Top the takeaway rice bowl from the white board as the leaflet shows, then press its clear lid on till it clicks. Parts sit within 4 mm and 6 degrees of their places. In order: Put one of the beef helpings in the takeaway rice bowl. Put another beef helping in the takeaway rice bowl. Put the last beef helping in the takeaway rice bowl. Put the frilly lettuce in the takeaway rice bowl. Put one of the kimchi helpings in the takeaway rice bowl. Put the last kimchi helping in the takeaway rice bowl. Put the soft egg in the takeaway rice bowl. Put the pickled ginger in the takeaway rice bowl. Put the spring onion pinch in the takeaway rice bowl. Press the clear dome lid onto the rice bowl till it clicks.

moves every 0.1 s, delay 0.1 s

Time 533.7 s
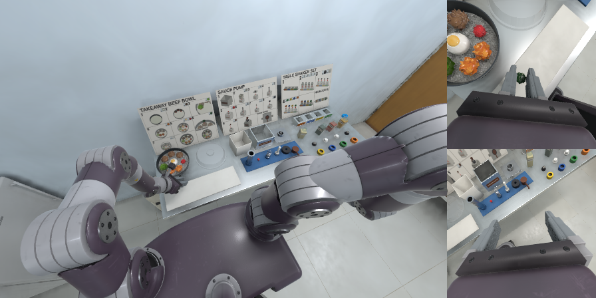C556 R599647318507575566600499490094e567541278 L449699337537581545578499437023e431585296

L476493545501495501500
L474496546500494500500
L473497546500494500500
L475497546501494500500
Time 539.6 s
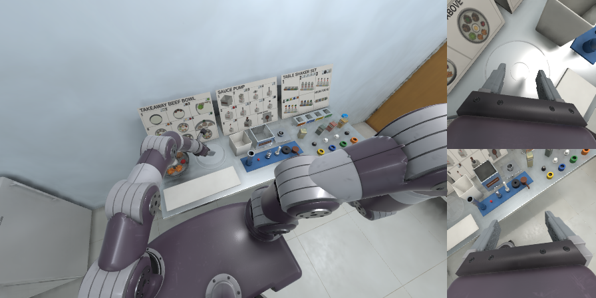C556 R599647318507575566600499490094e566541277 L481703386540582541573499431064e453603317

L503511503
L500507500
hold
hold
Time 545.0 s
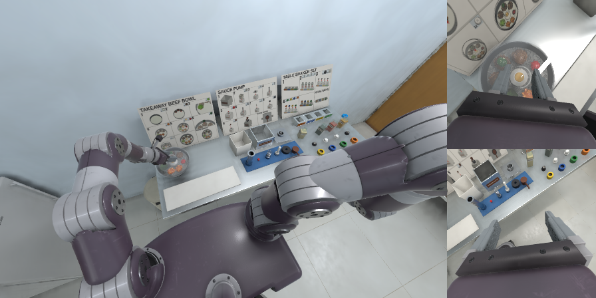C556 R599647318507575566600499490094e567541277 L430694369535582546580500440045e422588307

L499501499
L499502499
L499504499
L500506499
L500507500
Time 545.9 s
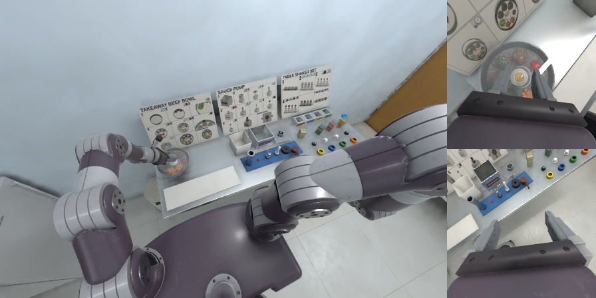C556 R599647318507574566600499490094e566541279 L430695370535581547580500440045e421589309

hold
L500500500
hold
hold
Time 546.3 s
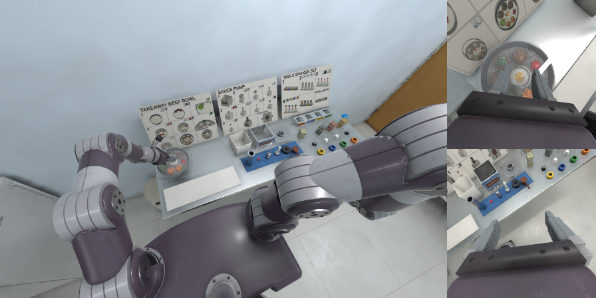C556 R599647318507575566600499490094e567541278 L430694369535582546580500440045e422589308

L500500499500500500525
hold
hold
hold
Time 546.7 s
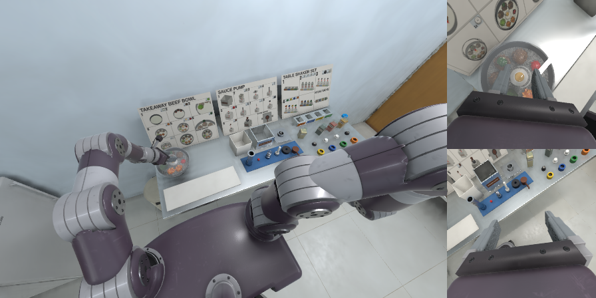C556 R599647318507575566600499490094e567541277 L430694369535582546580500440045e422589308

hold
hold
L500497499
L499490499
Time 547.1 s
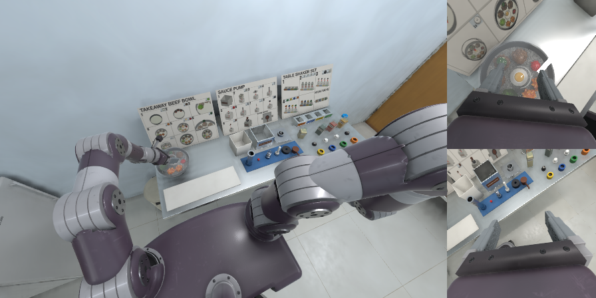C556 R599647318507575566600499490094e567541277 L430695369535582546580500440070e422589308

L499482497
L500474492
L501469486
L502467478
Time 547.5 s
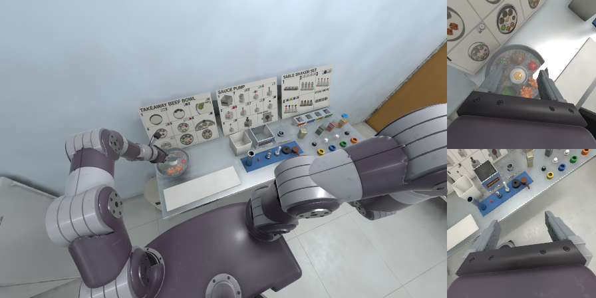C556 R599647318507575566600499490094e567541277 L430686367534582546580501440070e422582305

L504468471
L505471465
L505477463
L505483465
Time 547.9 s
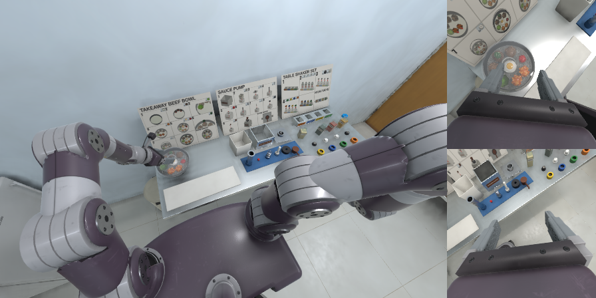C556 R599647318507575566600499490094e567541278 L432673355534582547580501440070e424568296

L504488470
L503491476
L503493484
L502497491
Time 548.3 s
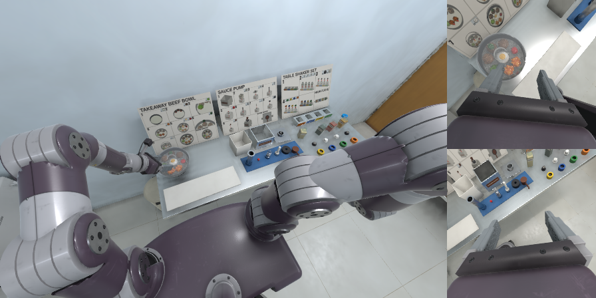C556 R599647318507575566600499490094e567541278 L434667343534582547580501440070e426559287

L500499497
hold
hold
hold
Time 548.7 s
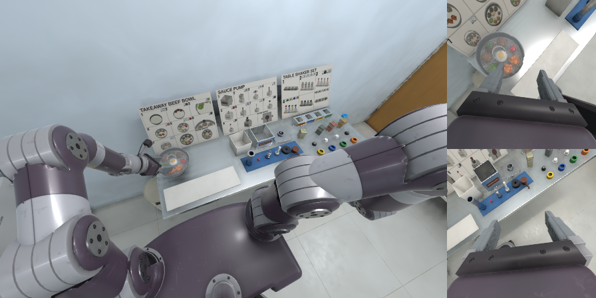C556 R599647318507575566600499490094e567541278 L434667342534582546580500440070e426558286

hold
hold
hold
hold
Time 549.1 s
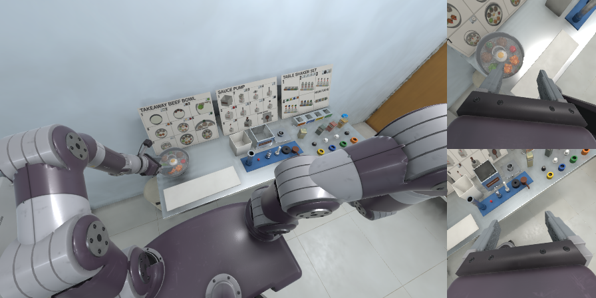C556 R599647318507575566600499490094e567541278 L434667342534582546580500440070e426559286

hold
hold
hold
hold
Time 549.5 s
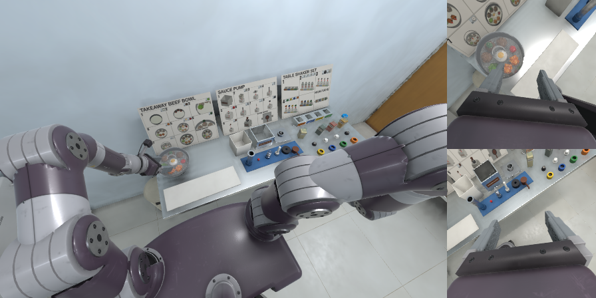C556 R599647318507575566600499490094e567541278 L434667342534582546580500440070e426559286

done
